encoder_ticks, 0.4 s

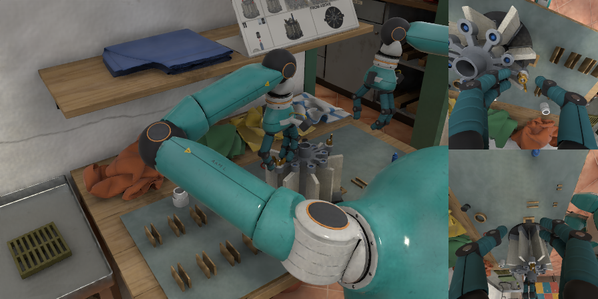R joints 102 94 -52 117 119 -90 -128, 428 -252 193, 0 26 -97, -100 0 0, 53, tips 0 -36 145, 12 35 146, -12 35 146. L joints 120 54 -60 113 -72 103 -165, 409 65 196, 0 0 -100, -26 97 0, 40, tips 0 29 145, 12 -28 146, -12 -29 147. Torso joints 380. Base. Camera -257 574 753, 74 -41 -53, -51 -86 -6
3210,3122,1453,3374,3397,1028,590,53,0,-36,145,12,35,146,-12,35,146,3417,2658,1370,3336,1229,3221,172,40,0,29,145,12,-28,146,-12,-29,147,380,0,0,2048

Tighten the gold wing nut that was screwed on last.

3208,3122,1452,3375,3396,1029,590,54,0,-36,145,12,36,146,-12,35,146,3431,2667,1350,3338,1237,3206,376,40,0,29,145,12,-29,146,-12,-28,147,381,0,0,2048
